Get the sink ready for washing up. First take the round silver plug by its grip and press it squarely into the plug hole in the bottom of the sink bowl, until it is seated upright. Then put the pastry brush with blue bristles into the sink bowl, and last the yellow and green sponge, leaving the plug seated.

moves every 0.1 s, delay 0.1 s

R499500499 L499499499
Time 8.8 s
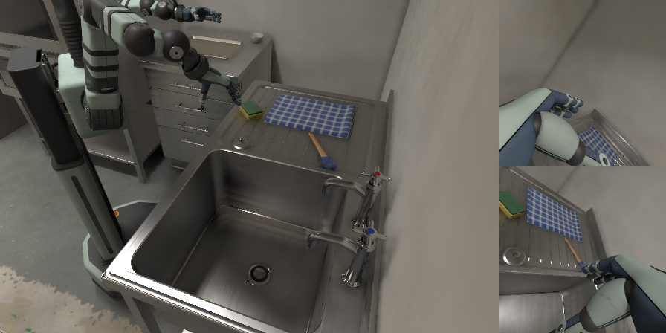C542 R478612443499600500591501541081t513490603i518589604m503589605r489590602e405558467 L460598582562506422422495437081t513510603i518411604m503411605r489410602e345604627

R501508506500498500500t500503501i500497501m500496500r500496500
R505520517500496500500t500507501i500493501m500493500r500493500
R509529528500493500500t500510501i500490501m500490500r500490500
R511531536500492499500t500511500i500490500m500489500r500490500
R512531540500492499500t500510500i500490500m500489500r500490500
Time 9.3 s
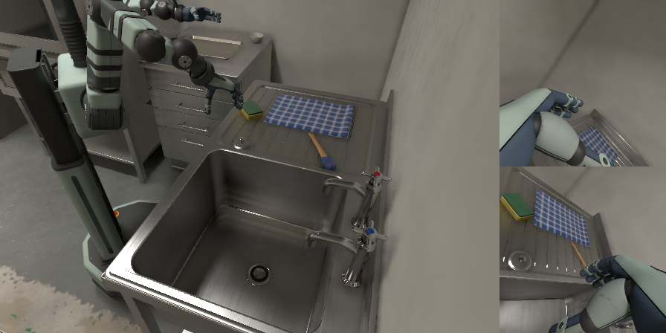C542 R482624456500600500587500550062t513502605i518577606m503577605r490578602e410560473 L461598582562506422422494437081t513510603i518411604m503411605r489410602e345604627

R512530541500492500500t500511500i500490500m500489500r500489500
R512531540500492500500t500507500i500497500m500498500r500494500
R512531539501492499500t501521497i500489499m500494499r500495500
R512532538501491499500t500501500i500499500m500498500r500499500
R511535537500491500500t500506500i500496500m500496500r500499500
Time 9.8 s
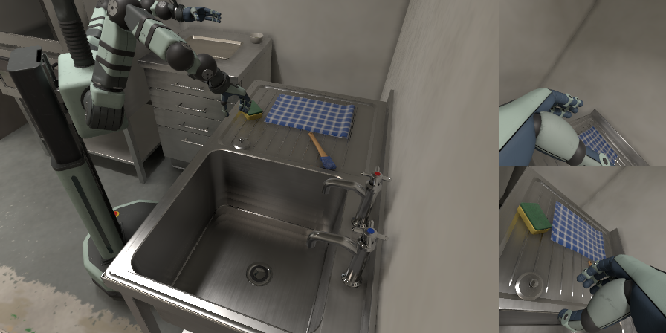C542 R488639474500600500579500561036t513518604i518565605m503568605r490569602e418565483 L460598582562506422422494437081t513510603i518411604m503411605r489410602e345604627

R509535529500493500500t500493501i500502500m500499500
R506532520500494499500e519516512
R502522510501496499500t500495500e514512507
R500510503
hold
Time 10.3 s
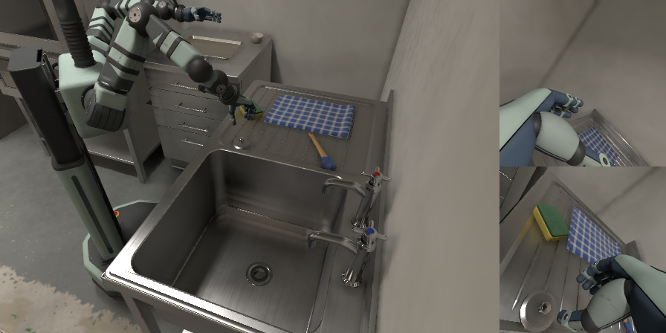C542 R492653484500600500573500568043t513511605i518567605m503567605r490569602e425572488 L461598582562506422422494437081t513510603i518411604m503411605r489410602e344604627

R499499498500500500500
R499499499
R500509499
R501523499
R501534498
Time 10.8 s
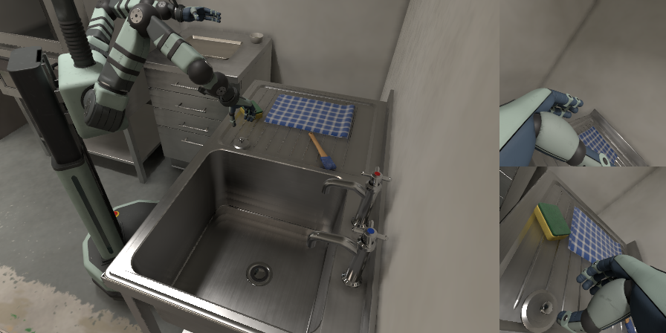C542 R492657484500600500573500568044t513511605i518567605m503567605r490569602e428573488 L460598582562506422422495437081t513510603i518411604m503411605r489410602e344604627

R502537498
R501532498
R500525498
R499517499
R499514499
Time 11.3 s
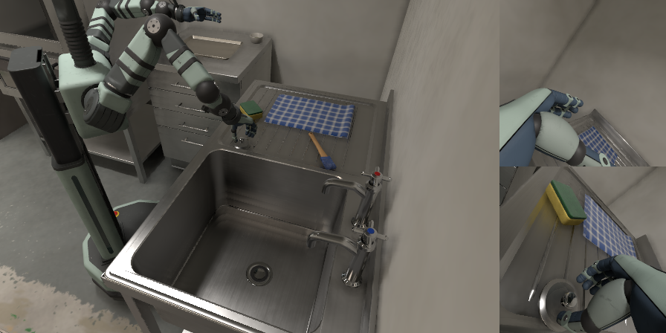C542 R492672484500600500573500568044t513511605i518567605m503567605r490569602e436580488 L460598582562506422422494437081t513510603i518411604m503411605r489410602e344604627

R499510500
hold
R499502499
hold
Rt500501500
R499501499t500504500i500496500m500497500r500496500
R499499499t500505500i500495500m500496500r500495500
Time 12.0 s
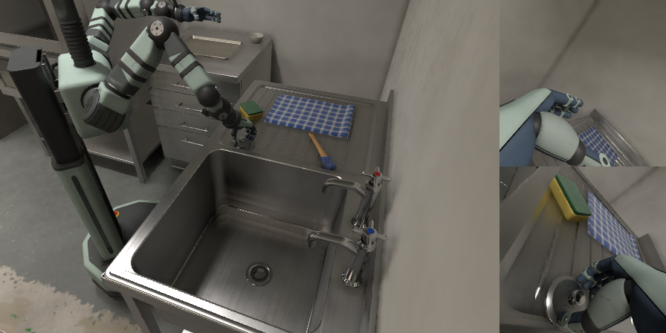C542 R492674484500600500573500568044t512511604i518567605m503567605r490569602e437581488 L460598582562506422422495437081t513510603i518411604m503411605r489410602e345604627

Ri500495500m500496500r500495500
Rt500505500i500495500m500496500r500495500
Rt500504500i500495500m500496500r500495500
Rt500504500i500495500m500496500r500495500
Rt500505500i500495500m500496500r500495500
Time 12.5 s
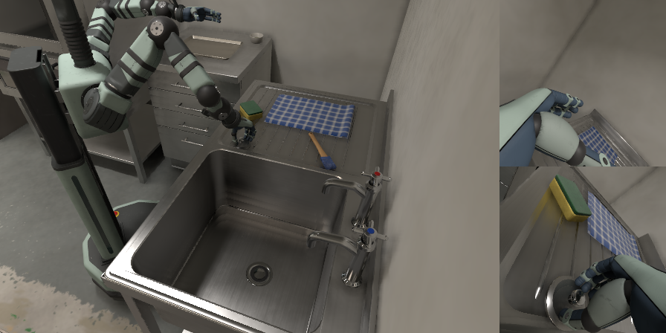C542 R492674484500600500573500568032t512516605i518560605m503560605r490560602e437581488 L460598582562506422422494437081t513510603i518411604m503411605r489410602e345604627

Rt500505500i500495500m500496500r500495500
Rt500505500i500495500m500496500r500495500
Rt500505500i500495500m500496500r500495500
Rt500506500i500495500m500496501r500495500
Rt500506500i500495500m500496501r500495500
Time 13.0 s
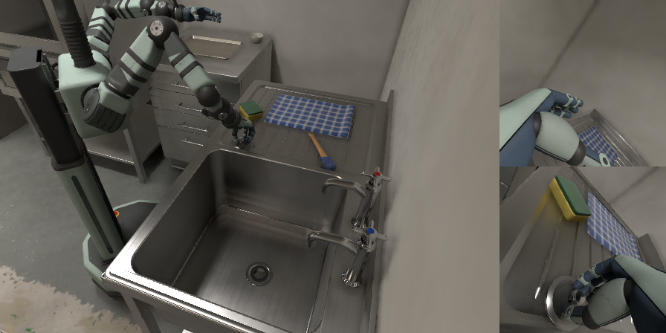C542 R492674484500600500573500568020t512520605i518552605m504554605r490553602e437580488 L460598582562506422422495437081t513510603i518411604m503411605r489410602e344604627

Rt500507500i500494500m500495500r500494500
Rt500507500i500494500m500494500r500494500
Rt500503499i500499499m500494499r500494500
Rt500507498i500496498m500499499r500495500
Rt501511497i499494498m500500499
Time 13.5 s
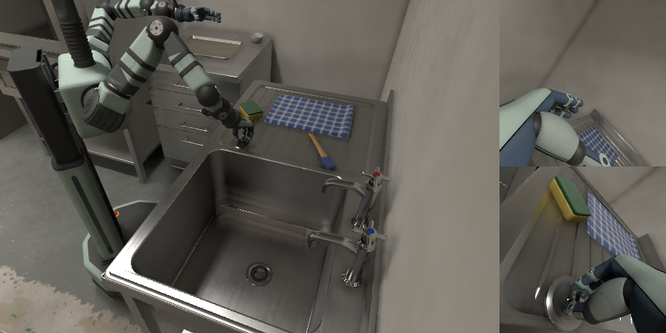C542 R492674484500600500573500568013t512523606i518549606m503548606r490544603e437580488 L460598582562506422422495437081t513510603i518411604m503411605r489410602e345604627

R500495499t501516496i499492498m500499499
R500487499t501516496i499490497m500497499
R499477499m500496498
R498470499t502513496e486489503
R498474499
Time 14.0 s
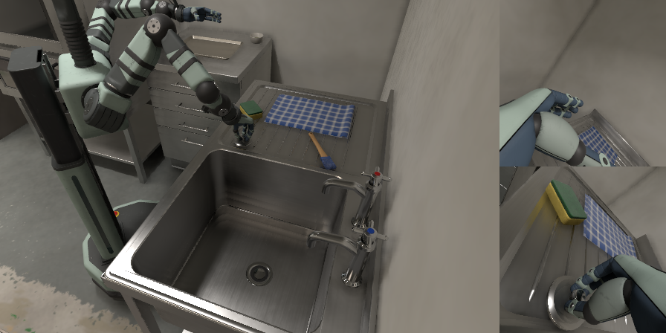C542 R492667484500600500573500568010t512526605i518549606m503549605r490542603e432577488 L461598582562506422422494437081t513510603i518411604m503411605r489410602e344604627

R499487499
hold
hold
hold
hold
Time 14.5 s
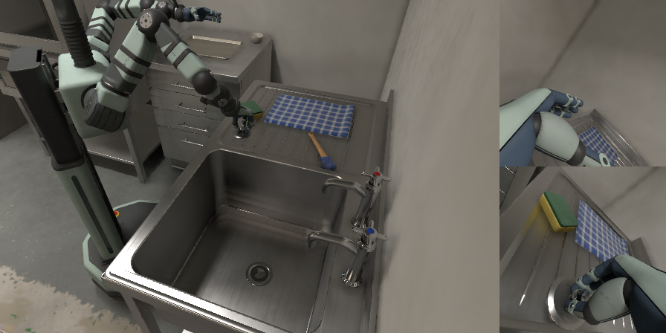C542 R492663484500600500573500568010t512526605i518549606m503548605r490542603e431576488 L461598582562506422422494437081t513510603i518411604m503411605r489410602e345604627

hold
R498499499
hold
hold
R500498496
R501491483500505500500
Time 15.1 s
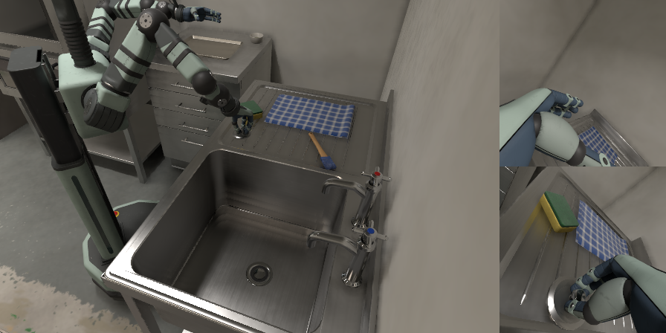C542 R492662483500600500573500568010t512526605i518549606m503548605r490542603e431575488 L460598582562506422422494437081t513510603i518411604m503411605r489410602e344604627

R504484467500510500500
R506486453500513500500
R507494446500514500500
R508501444500515500500
R508505445500515500500
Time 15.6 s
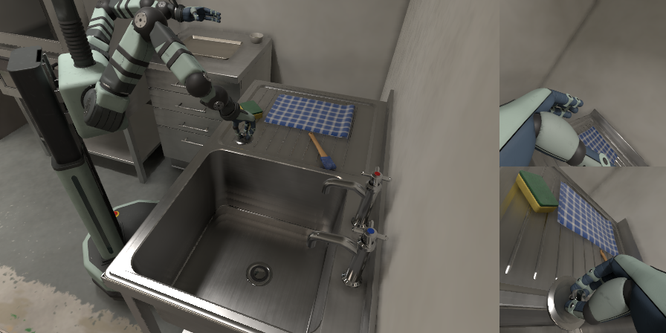C542 R495658463500600500585500552010t512526605i518549606m503548605r490542603e433572476 L460598582562506422422495437081t513510603i518411604m503411605r489410602e344604627

R507508446500515500500
R507511446500515500500e517509473
R507515446500515500500e519513473
R507519447500514499500
R507523449500514499500
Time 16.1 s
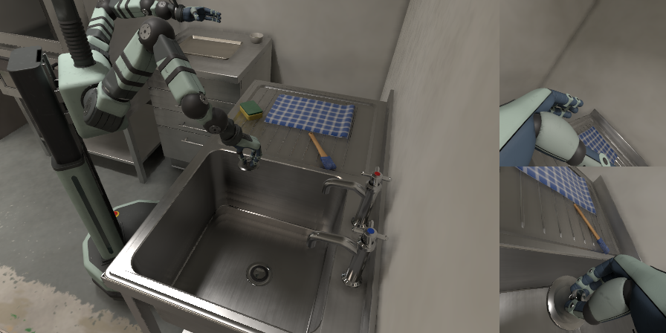C542 R499665433500600501597500525010t512526605i518548606m503548605r490541603e441577461 L460598582562506422422495437081t513510603i518411604m503411605r489410602e344604627

R506526451499515500500
R506530454499515500500
R506533458500515500500
R505538461500515500500
R505541464500515499500
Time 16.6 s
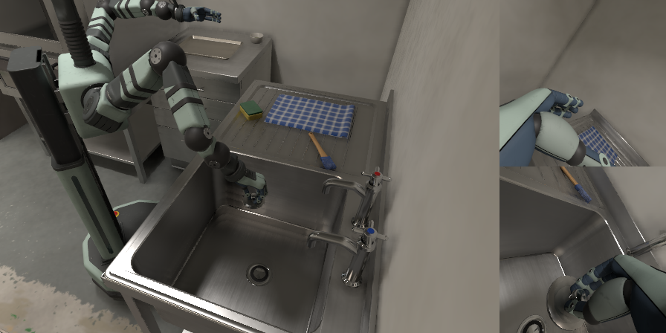C542 R503682409499600501600501499010t512526605i518548606m503548605r490541603e449589447 L460598582562506422422494437081t513510603i518411604m503411605r489410602e345604627

R504545468500515499500
R503547472500515499500
R502549478499514500500
R502551483499514500500
R502552488500511499500
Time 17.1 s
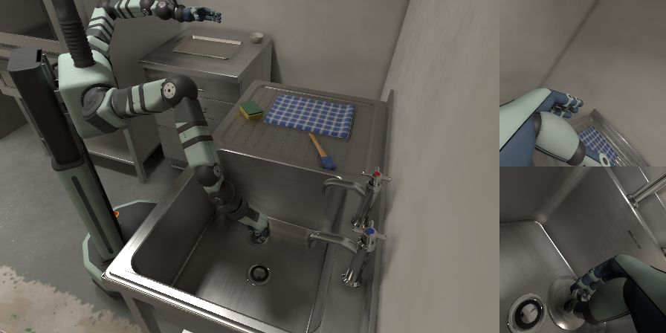C542 R505704397500600500597500476010t512526605i518548606m503548605r490541603e455607437 L461598582562506422422495437081t513510603i518411604m503411605r489410602e345604627

R501552492500508499500
R500545495
R499534498
R499517500
R499505501
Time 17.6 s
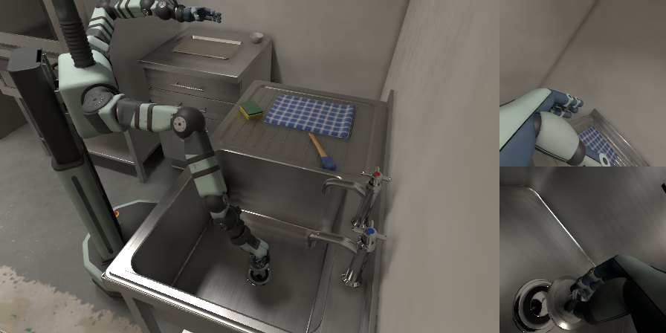C542 R505727393500600500594500466010t512526605i518548606m503548605r490541603e457624433 L461598582562506422422495437081t513510603i518411604m503411605r489410602e345604627

hold
hold
Rt503513497i499489496
hold
R499498501
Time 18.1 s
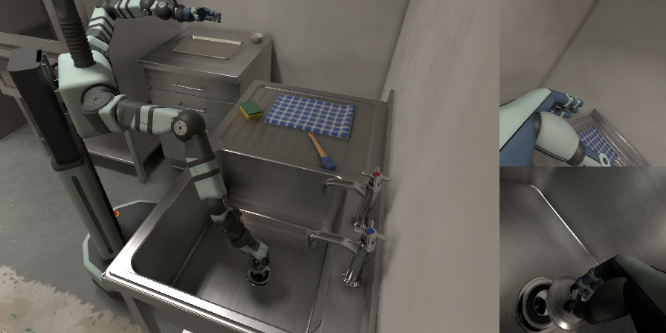C542 R505728393500600500594500466010t512526605i517548606m503548605r490541603e457624433 L461598582562506422422495437081t513510603i518411604m503411605r489410602e344604627

R499498502
hold
hold
hold
R502515502
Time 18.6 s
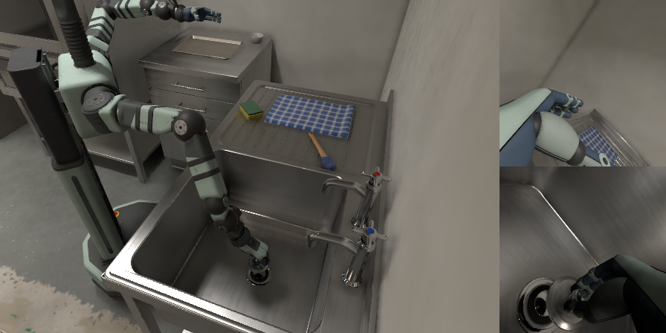C542 R505727394500600500594500466009t512526605i517548606m503548605r490541603e457623433 L461598582562506422422495437081t513510603i518411604m503411605r489410602e345604627

R505531503e502532502
R503534502
R501526501
R499518500
R499512500t502513496i500489496m500498499
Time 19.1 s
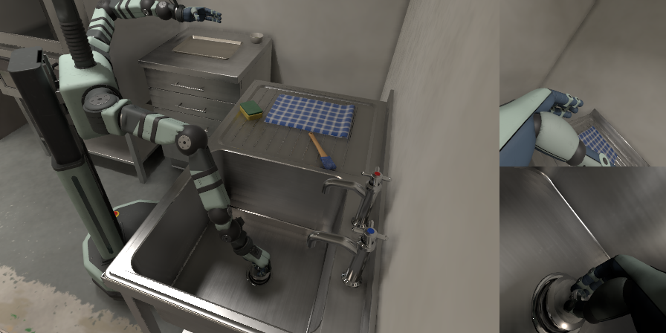C542 R507742394500600500594500466009t512526605i517548606m503548605r490541603e457637433 L461598582562506422422494438081t513510603i518411604m503411605r489410602e345604627

R499509501
R499509501
R498511501
R498514501
R498515501t502514496i499490497
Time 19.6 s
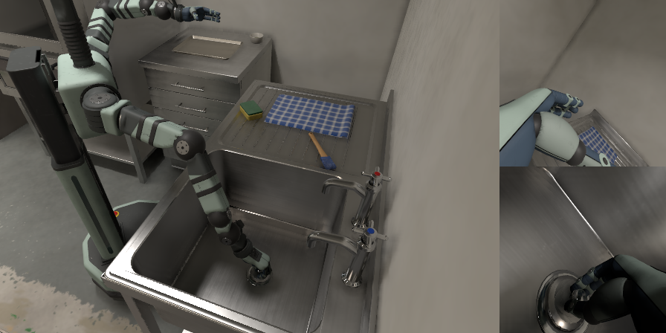C542 R507743394501600500594499466010t512526605i518548606m503549605r490541603e457641432 L459598583562506422422495437081t513510603i518411604m503411605r489410602e345604627

hold
hold
R498515500
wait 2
R497507500
R497500500
